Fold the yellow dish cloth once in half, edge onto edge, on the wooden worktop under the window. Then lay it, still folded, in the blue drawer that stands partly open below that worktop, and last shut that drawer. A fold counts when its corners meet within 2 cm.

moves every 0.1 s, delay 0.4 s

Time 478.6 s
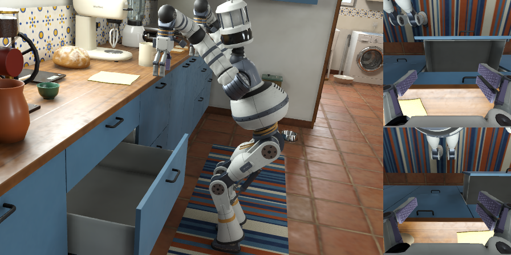C520 R516573723500600500479500402120e534542783 L482580635500600500479500402120e513546690

hold
R500501500 L500501500
Re499497502 Le500497502
R499501500e499492504 L499501500e500493503
Re499489505 Le501489504
Re500488505 Le501488504
R500500500e501488505 L500500500e502488504
R501499500e501490504 L500499500e502490503
Re501493502 L501499500e502493502
L500500500
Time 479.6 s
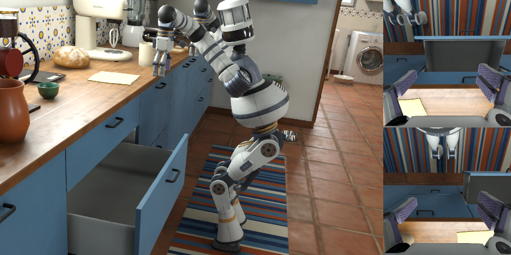C520 R516573723500600500479500402120e534538784 L482580635500600500479500402120e513541692

hold
hold
hold
R500499500
hold
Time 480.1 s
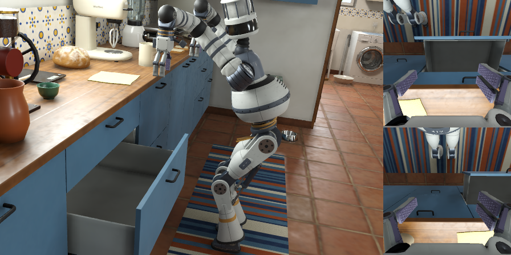C520 R516573723500600500479500402120e535534785 L482580635500600500479500402120e514538692

L501501501500500499500
L502504502501498497500e500499499
L502508504501497494500e500498497
L503512506502496491500e499498496
L505515508502495487500e498499495
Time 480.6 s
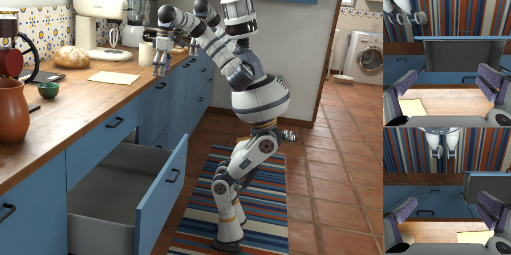C520 R516573723500600500479500402120e535534785 L482580635501600500479500402120e513539692

L506517510501494485500e498498494
L506518512499494483500e499498494
L506518514497494481500e499498493
L505516515494495482500e499497492
L503514516491497483500e500496492
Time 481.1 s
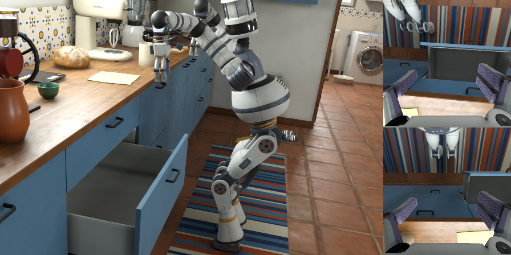C520 R516573723500600500479500402120e535534785 L484586638517598504487506401120e513538691

L500512517489499485500e498497491
L496509518487500488500e499497491
L491506520485502492500e500496491
L487502522484504498500e501495491
L483499525484505504500e503493491
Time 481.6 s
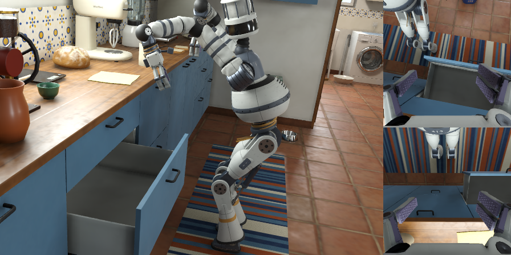C520 R516573723500600500479500402120e535534785 L486595646549587497498498400120e513537687

L479498527487506508500e502494490
L477499529494509511500e502493488
L478503531502513512500e502493484
L479504534509516511500e502493480
L479500535513518511500e502493479
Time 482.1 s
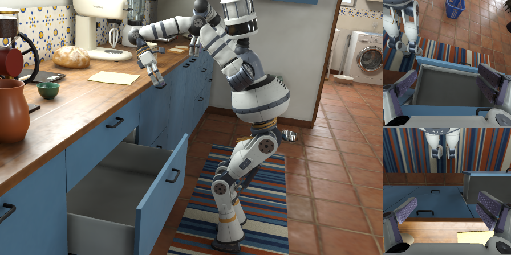C520 R516573723500600500479500402120e535534785 L479597658554579469491469405120e513535683

L478495534514518512500e502494478
L476491529513517513500e500497475
L472486518511517513500e498499475
L469483506508515513500e496502475
L469484497506512512500e494505476
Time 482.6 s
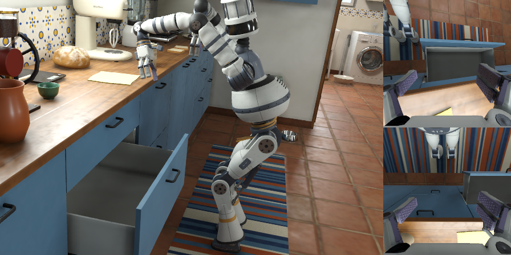C520 R516573723500600500479500402120e535534785 L465596677523591466470474408120e514532673

L472486492504509510500e495506479
L478489490503506508500e496505484
L485493492502504506500e498504488
L492496495e499502493
L497498498
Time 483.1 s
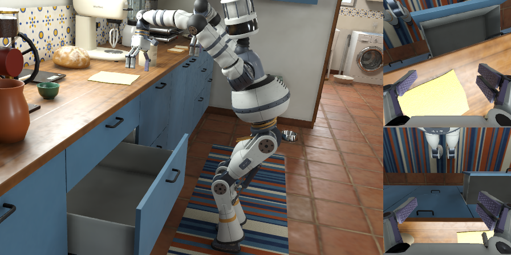C520 R516573723500600500479500402120e535534785 L449587680494597476453475415120e512533661

L499500500500500501500
hold
hold
R492503500502493501500 L501503500500506501500
R483507500503486502500 L502506499499511502500
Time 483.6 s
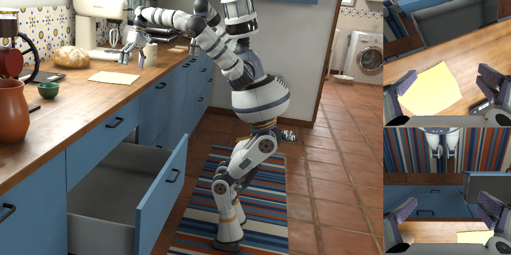C520 R516573723500600500479500402120e535534785 L445585677487597478452474416120e511534658

R480509499504483502500 L502507498499513502500
R480508500504483503500e491509492 L502506499499513502500
R481508500504483504500e491509492 L502506499500513503500
R481508499504483503500 L502506499500513503500
R480508499504483503500 L502506499499512502500e503503483
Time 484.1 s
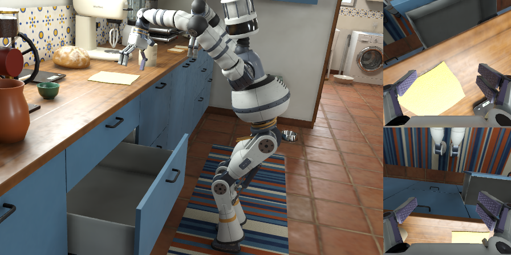C520 R512575723498600503493503400120e533535784 L445587677483596478444472422120e513533656

R480508500504483503500 L502507499499512502497e499508481
R480508500504483504500e498503495 L502507499500513502500e499509479
R480508499504483504500 L502506499500513502500e499510479
R481508499503483503500 L502506499499513502500e498512480
R480508499503483503500 L502508499499513502500e498513480
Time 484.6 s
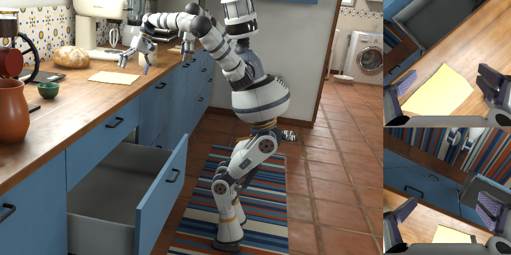C520 R500580722491599509528511405120e528541778 L446591676472594482427467440120e516534645

R480508500504483503500 L502507499500512502500e498514480
R481507499504483504500 L502506499500512503500e498515481
R480508499504483504500 L502507499499513502500e498516483
R480508500504483503500 L502507500499513502497e498516484
R480508499503483503500 L502507499499513502500e499517483
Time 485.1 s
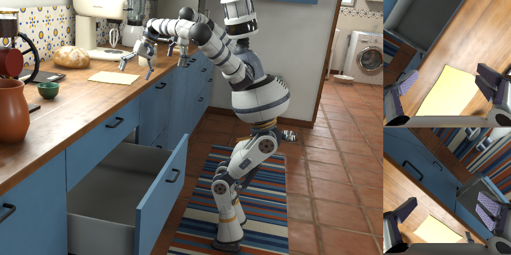C520 R490583721483598511553518417120e527543776 L447594676465593488417463459117e516538637

R480508499503483503500 L502507499500513502500e500517484
R480508499504483503500 L502507499500513502500e500517485
R480507499504483504500 L502507499499513503500e500518485
R481507499503483504500 L502507499499512503500e502514487
R481508499503483503500 L502508499500512502500e504511488
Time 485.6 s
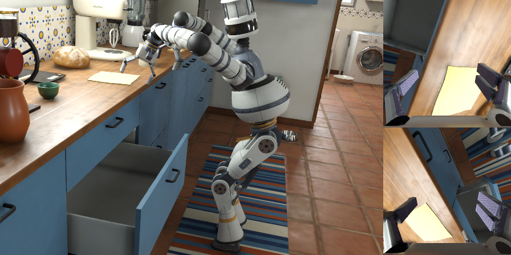C520 R478588721474596510578527443120e524548773 L448598676458591497411458483114e515549625

R480508499504483503500 L502506499500513502500e505509489
R480509499504484503500 L502506499499513502500e505509489
R478516499503485503500 L503507499499513502500
R476523499502487503500 L502506500500512502500
R481525499501492502500 L502507499499513502500
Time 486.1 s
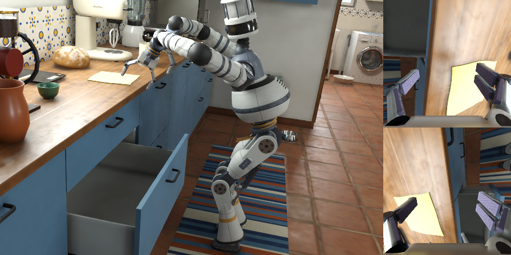C520 R469592720467594508589534470120e522551773 L449601675454589505411454503114e516555619

R487522499 L502506499499512503500
R494513499 L502504499500507502500
L501501500
hold
hold
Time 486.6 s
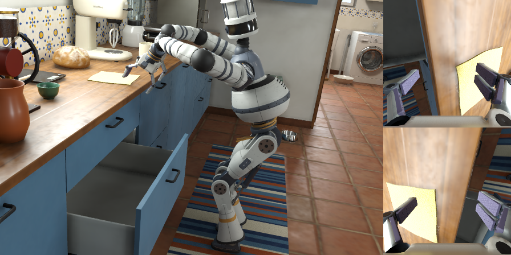C520 R458602719462592504592538492120e519557771 L451605675453587515417451525114e519560614

R499509501 L498509500
R497517501 L496517500
R496517501500500499500 L496518500
R498512500e496509500 L497513500500501500500
R499510500 L498510500
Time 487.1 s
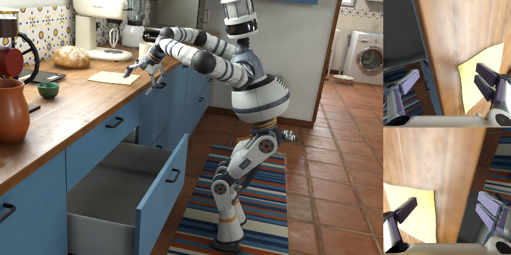C520 R457606719461592504592539491120e518559771 L451607675453586517418450529114e520561613

R499508501 L499508499
L499506499
L499505499500500499497
L499505499499499498500
L499505499499499498500
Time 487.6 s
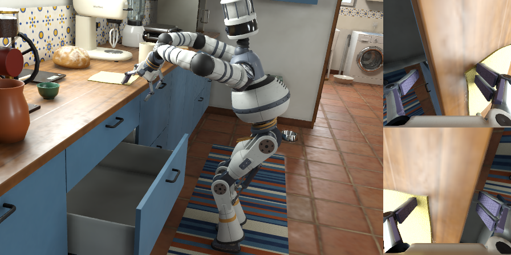C520 R455612719462592504592539491120e517563771 L449613675452586517419449529115e519564613

hold
L500505499
hold
hold
R506504498500501499500 L505504497499501498500
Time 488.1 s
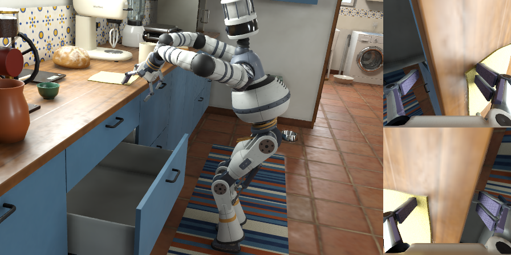C520 R455612719460592504591540492120e517563772 L449613675451585518420448529115e520564612

R514504496500503501500 L511503495499502498500
R524504492500504503500 L519503493500503499500
R530505491501504505500e502493505 L525504492500504500500
R533506490502505506500e502495502 L527504490500504500500
R532506490501505506500 L526504491500504499500
R527505491501504504500 L523504492500504499500
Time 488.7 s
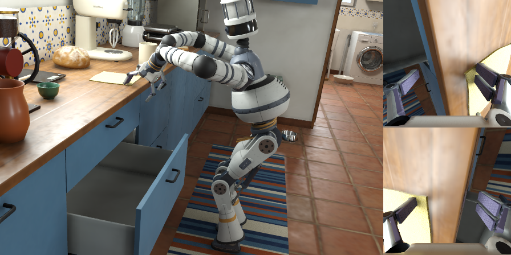C520 R459612718457590505590543489120e517561773 L452613674451585519421447530114e521565610

R520503493501503503500 L517502494500503500500
R508496497503502507500 L506496497502502505500
R496486501504501512460 L496487502505501510461
R485474504504500514460e506487498 L488476508507500513500
R480469505503500514460e506487499 L484473511507500512500
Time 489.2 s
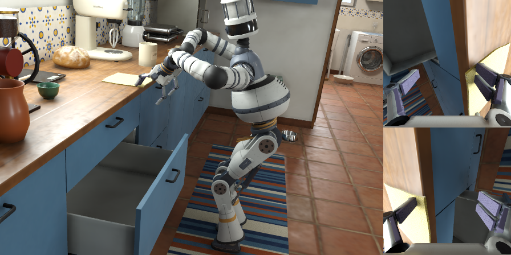C520 R475614714446584510582555484120e519557774 L465613670449583524425444535114e532572602

R486479504502500509500e504492499 L488483508505500508500e497501501
R495493501 L496494503
R500499500500500501460
R500499500500500501460 L500500500500500501460
R500501500500500500460 L500501500500500500460
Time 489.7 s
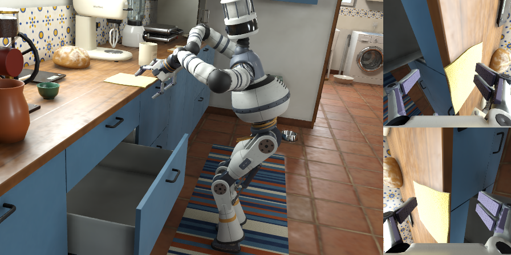C520 R469603715429569515567573486118e522550772 L461603673435569532438428530109e536575600

R500501500500500500460 L500501499500500500460
R500501500500500500460 L500500499500500500460
R500500500
hold
hold
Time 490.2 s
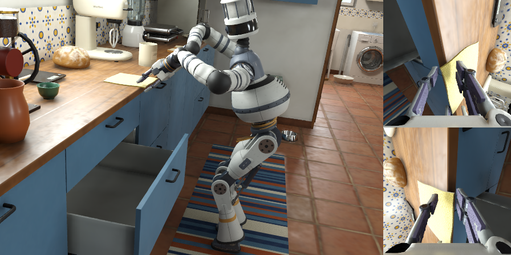C520 R469603715428568515567573486031e522550772 L460603673434568532439427529027e536576600

hold
R500492500 L500493500
R500481500 L500482500
R499468500 L500469500
R499460500e508486500 L499461500e492488506
R499456501e509486500 L499457500e490488508
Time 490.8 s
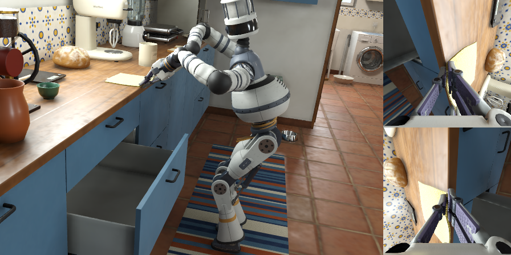C520 R469602715428568515566574486003e522550772 L460602673434567532439426529003e536576599

R499456501e510486498 L498456501e488486508
R500456500e510486495 L499455501e488485511
R500455500e511485493 L499455500e489482512
R499455500500500500500e511486491 L499455500499500500500e489480513
R498457501e511488489 L498456500e486481515
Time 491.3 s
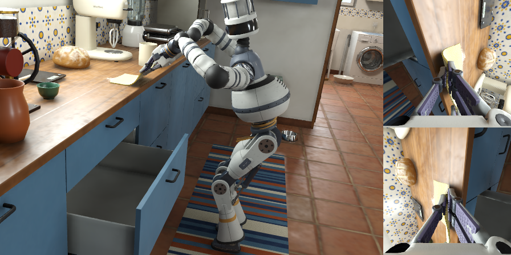C520 R469585715429568515567573486003e526543772 L460585673434568532438427530003e533570602

R491466502e507493489 L491466502
R482479504 L482480505
R472499507501500503500 L472500507501499502500
R465517509501500504500 L465518508502499504500
R462526509501500505500 L462526508503500505500
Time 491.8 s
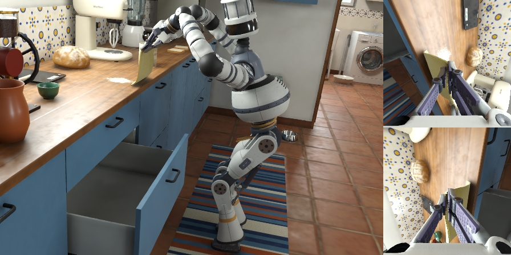C520 R468559715429569515568572486003e533535767 L460559673435569532438428531003e525559610

R463526509501500505500e485520503 L463526508502500504500
R466529509501500504500 L466529508502500504500
R469534508501500503500 L469534508
R473538506500500503500 L474538506501500503500
R480539504500500503500 L481539504501499503500
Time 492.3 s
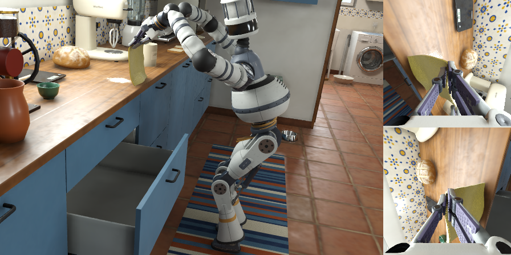C520 R452563718426566516564575487003e528542765 L443563677433566533440425529003e519561614

R496541501e490518511 L496541500
R510539498500499501500 L510538497501500502500
R510524498 L511524497
R504509499 L505510499
hold
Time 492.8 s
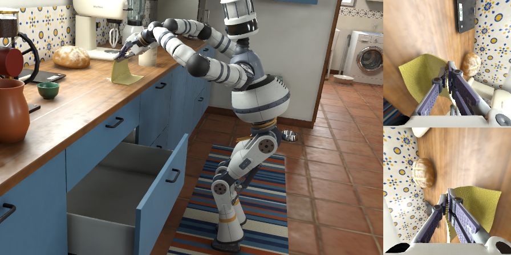C520 R438579721424562517561578487003e523550765 L429580680430563534443422527003e515566615

hold
hold
R508506497501501502500 L506506497501501501500
R516512494501502503500 L512512494501502502500
R518514493501503503500 L515515493501503502500
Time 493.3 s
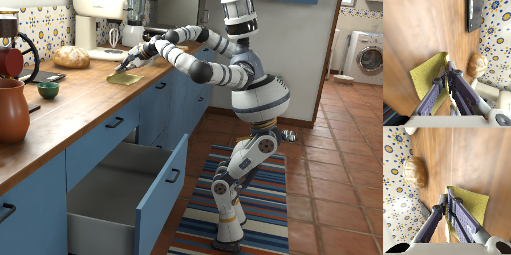C520 R441590721423562516560579487003e521553769 L432590679429561534445421527003e518570611

R518514493501503502500 L514515494501503502500
R516516494 L512516495501502502500
R514515495500501501500 L511515496
R509508497 L507507498
R503500499500501500513e499502498 L502499499500501500513
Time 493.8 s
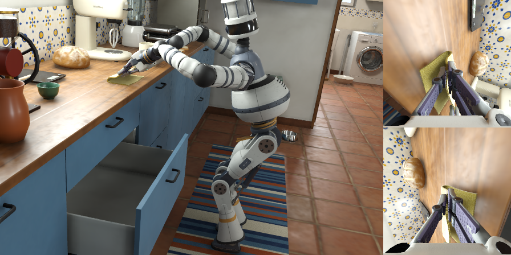C520 R448595718421558519557581487003e521553769 L437595677428559537448419527003e524574606

R500497500e499502499
hold
hold
hold
hold
